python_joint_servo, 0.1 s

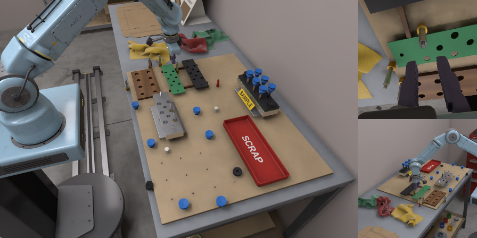R joints -23 54 12 82 -27 52 25, 584 297 92, 0 0 -100, 1 -100 0, 23. Torso joints 530. Base. Camera 368 -617 683, 18 66 -73, 96 -27 -2
arm.servo_j([-0.395, 0.947, 0.202, 1.439, -0.469, 0.902, 0.437])
arm.gripper.move(0.023)
torso.move(0.530)
base.move(0.000, 0.000, 0.000)

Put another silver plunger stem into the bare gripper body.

arm.servo_j([-0.388, 0.986, 0.199, 1.398, -0.471, 0.904, 0.422])
arm.gripper.move(0.022)
